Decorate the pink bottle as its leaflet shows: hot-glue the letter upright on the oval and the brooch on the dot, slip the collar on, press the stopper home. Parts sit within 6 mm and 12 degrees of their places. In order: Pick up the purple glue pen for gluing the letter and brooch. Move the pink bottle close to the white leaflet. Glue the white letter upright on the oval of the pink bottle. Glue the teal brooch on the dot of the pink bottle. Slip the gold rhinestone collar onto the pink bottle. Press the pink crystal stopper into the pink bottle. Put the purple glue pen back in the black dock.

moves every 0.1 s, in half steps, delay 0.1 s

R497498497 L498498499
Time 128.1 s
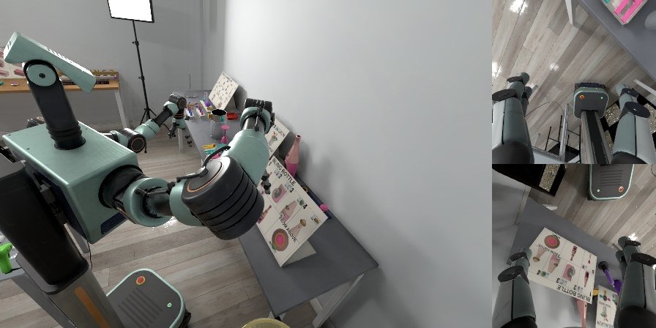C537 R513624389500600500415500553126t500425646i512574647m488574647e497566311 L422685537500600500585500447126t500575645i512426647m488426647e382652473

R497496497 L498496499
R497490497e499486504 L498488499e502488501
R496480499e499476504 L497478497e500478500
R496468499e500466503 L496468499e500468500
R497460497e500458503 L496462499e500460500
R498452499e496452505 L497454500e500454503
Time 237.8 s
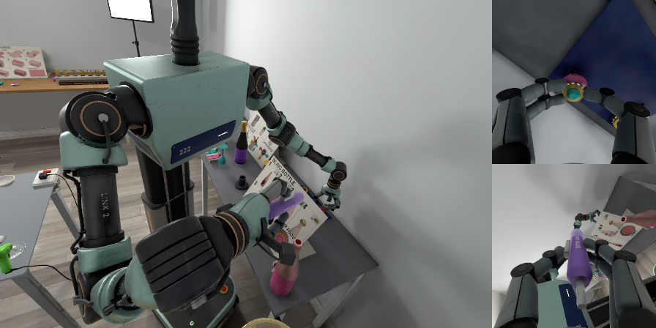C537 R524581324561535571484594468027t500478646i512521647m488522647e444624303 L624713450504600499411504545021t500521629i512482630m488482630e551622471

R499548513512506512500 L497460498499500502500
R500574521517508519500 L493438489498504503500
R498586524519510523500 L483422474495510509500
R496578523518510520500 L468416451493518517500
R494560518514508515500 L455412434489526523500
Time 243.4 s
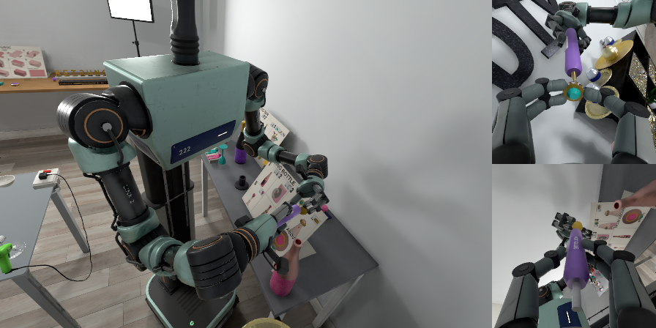C537 R531606337561534571464592487020t500481645i512518646m488519646e450638335 L550619354457500410438573530021t500521629i512483630m488483630e524636466

R498498499t500506498i500495498m500494498
R496500491t500506498i500495498m500494498
R497504482i500496499m500495499
R503512483t500506499
R512516491
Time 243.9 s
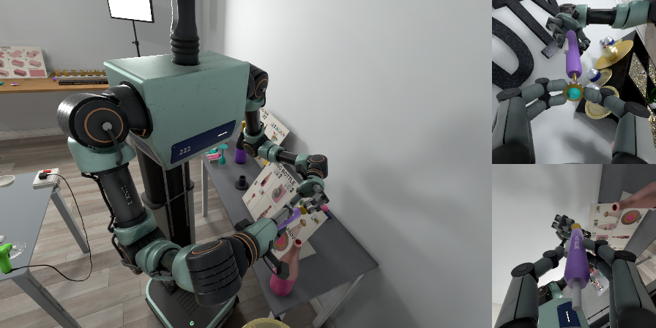C537 R532607335561534571463592487025t500479646i512520646m488521647e449638332 L550619355457500410438573530021t500521629i512483630m488483630e524636466

R516510505t500505499
R513502514t500506498i500496499m500494498
hold
Rt500506498m500495498
hold
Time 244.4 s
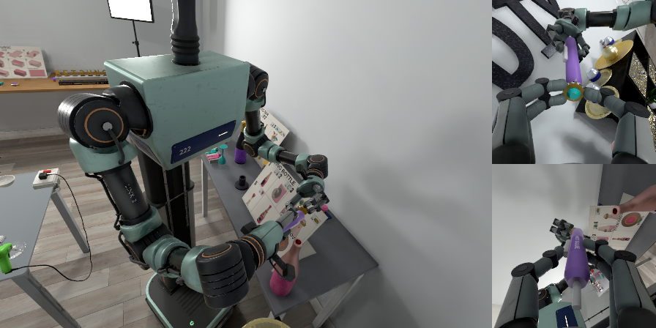C537 R535609336561534571464592487026t500478646i512520647m488521647e451638335 L550619355457500410438573529021t500521629i512483630m488483630e524636466

R496498500
Rt500507497i500494498m500493498
Rt500513496i500490497m500489497
Rt500519493i500486495m500485495
Ri500485495m500484495
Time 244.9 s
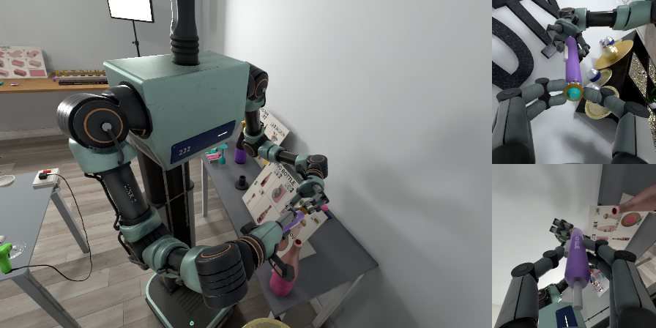C537 R535609336561534571464592487023t500480646i512519646m488520646e451638335 L550619354457500410438573530021t500521629i512483630m488483630e524636466

hold
hold
R497500501t500512496i500490497m500489497
Rt500509497i500492498m500491498
Rt500507497i500494498m500493497
R496498500t500506498i500494498m500493498
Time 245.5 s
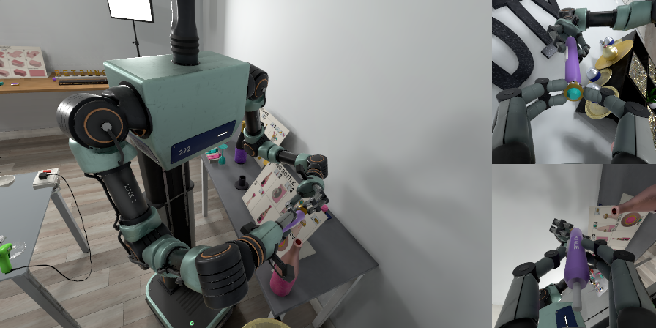C537 R535610336561534571464592487021t500481646i512518646m488520647e451638336 L550619354457500410438573530021t500521629i512483630m488483630e524636466

R491496492t500506498i500495498m500494498
R485494482t500506498i500496498
R477492473t500506498i500496499m500494498
R471490467t500506498m500495498
R473490470t500506498
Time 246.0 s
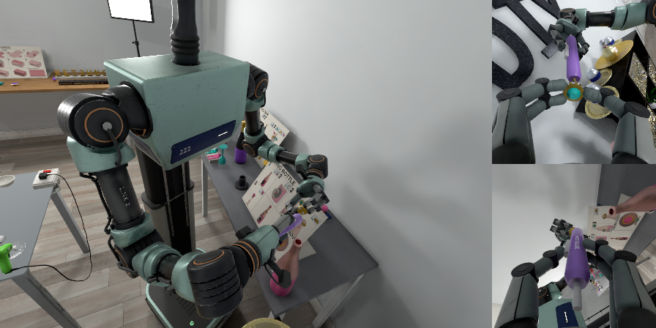C537 R532609331561534571463592487025t500478646i512520646m488521647e447637330 L550619355457500410438573530021t500521629i512483630m488483630e524636466

R481492477
R490496489t500505499i500495499m500494499
hold
hold
hold
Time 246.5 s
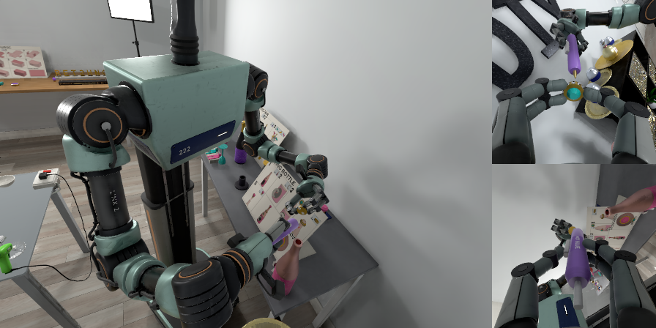C537 R529608327561534571464592487026t500478646i512520647m488522647e441636322 L550619354457500410438573530021t500521629i512483630m488483630e524636466

Rt500506498i500496499 L496522507500494516500
L492550514501484531500
L486578531503476543500
L480596546503470550500
L479612555508460553500
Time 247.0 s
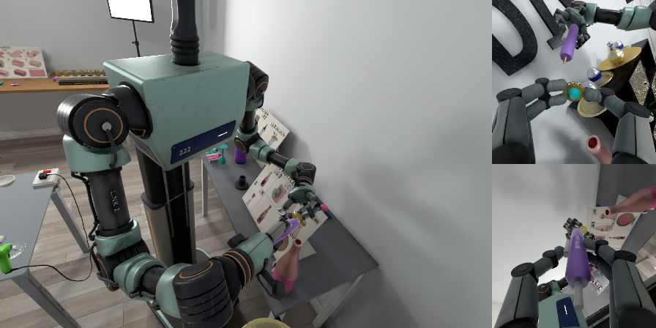C537 R529608327561534571464592487026t500478646i512520647m488522647e441636322 L549631358469492405420556522021t500521629i512483630m488483630e515636471

L483618557514454552500
L484622555519454546500
L483624553521456540500
L485624554525452536500
L488618553527450534500
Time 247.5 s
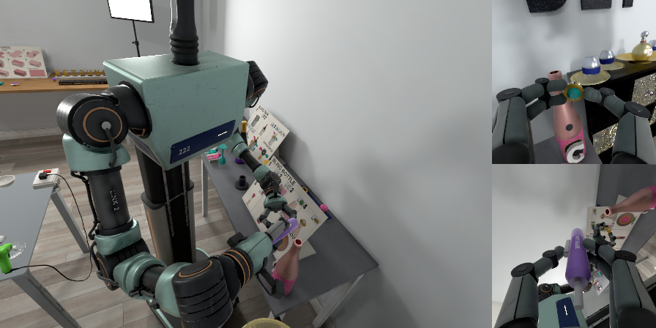C537 R529608327561534571464592487026t500478646i512520647m488522647e441636322 L545662372511501401402517489021t500521629i512483630m488483630e489629480

L493606540526450531500
L501592519524452526500
L512560488516468516500
L518530462
L523514453
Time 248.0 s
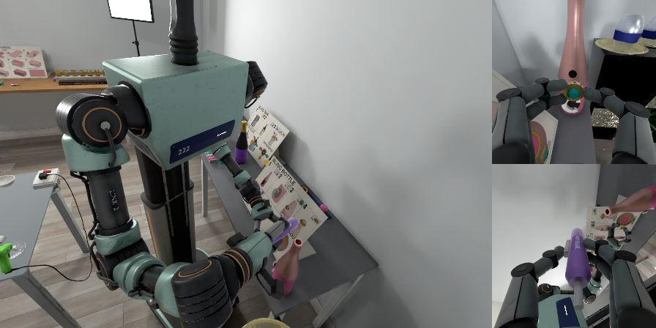C537 R528608327561534571464592487026t500478646i512520647m488522647e441636322 L546685377543523413410500456021t500521629i512483630m488483630e471626472

L517510463502500501500
L509506480
L501500494
hold
hold
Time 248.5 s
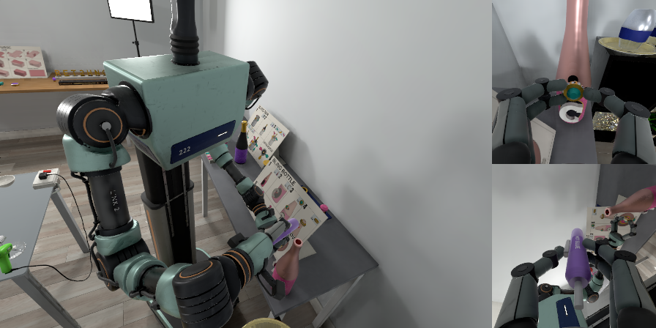C537 R529608327561534571464592487026t500478646i512520647m488522647e441636322 L550688370543524413410500456021t500521629i512483630m488483630e474630464

L506500494
L512502484500502500500
L516502477
L514502476500502500500
L511502481
